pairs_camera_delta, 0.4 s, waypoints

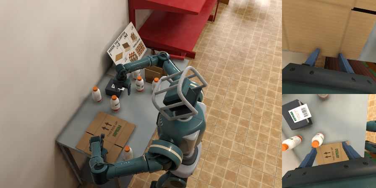R -124 -19 1740, 1 63 78, 92 30 -26, 83. L -265 411 1666, 1 62 78, 87 38 -31, 60. Base. Camera 2432, -1 -63 -78

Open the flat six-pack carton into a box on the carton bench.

R: position x=+0 y=+0 z=+0 | L: position x=+18 y=+13 z=-2 rotation rx=-0.8 ry=+0.2 rz=-0.1 grip=+1
